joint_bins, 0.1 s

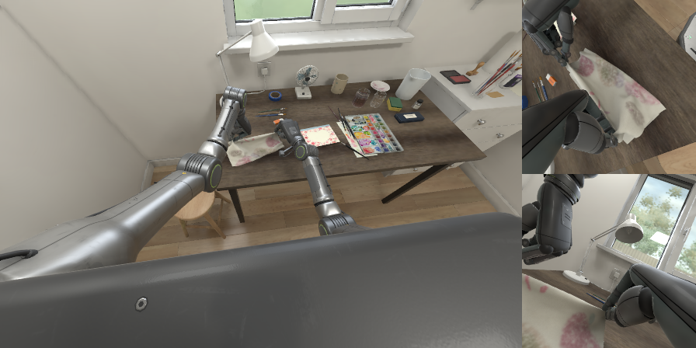R joints 16 3 84 33 -22 -20, 769 -178 67, 63 27 -73, 74 7 67, 0, tips 9 51 148, 20 58 149, 8 54 74, -12 51 67, -26 50 60. L joints 54 -11 50 -5 -91 -64, 738 49 72, 9 61 -79, -15 79 59, 0, tips 17 -46 150, 20 -62 150, 7 -54 74, -12 -51 67, -26 -50 60. Torso joints 765. Camera 125 -10 728, 51 -7 -86, -13 -99 0

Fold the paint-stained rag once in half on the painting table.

128 128 127 131 129 125 0 128 127 128 128 129 128 128 128 128 128 128 128 128 128 128 131 127 122 126 130 129 0 128 128 128 128 128 128 128 128 128 128 128 128 128 128 128 128
